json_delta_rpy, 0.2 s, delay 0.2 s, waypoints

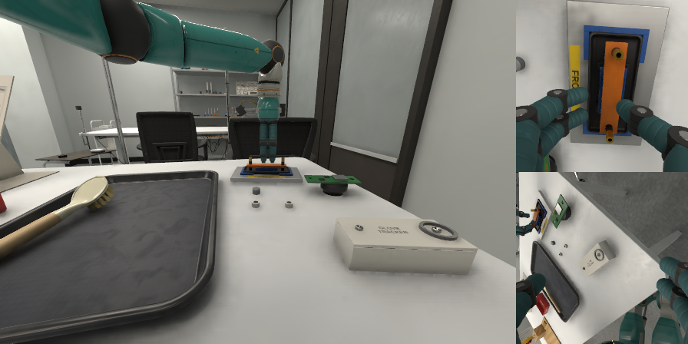R 437 -257 960, 23 60 -77, -27 -72 -64, 109, tips 0 -64 145, 12 63 146, -12 62 147. L 657 203 816, 0 0 -100, 94 34 0, 27, tips 0 23 145, 12 -21 147, -12 -21 146. Base. Head 22 17. Camera 178 36 923, 88 36 -29, 38 -92 0

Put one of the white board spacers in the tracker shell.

{"right": {"position": {"x": -0.2, "y": -0.1, "z": 0.2}, "thumb": {"thumb_x": 0.0, "thumb_y": 0.2, "thumb_z": 0.0}, "index": {"index_x": 0.0, "index_y": -0.1, "index_z": 0.4}, "middle": {"middle_x": 0.0, "middle_y": -0.6, "middle_z": -0.1}}, "left": {"position": {"x": -69.9, "y": -49.2, "z": 7.6}, "rotation": {"roll": -0.1, "pitch": 0.2, "yaw": 0.4}, "thumb": {"thumb_x": 0.0, "thumb_y": 0.1, "thumb_z": 0.0}, "index": {"index_x": 0.0, "index_y": -0.1, "index_z": 0.0}, "middle": {"middle_x": 0.0, "middle_y": 0.2, "middle_z": -0.1}}, "head": {"pan": 0.2, "tilt": -0.1}}
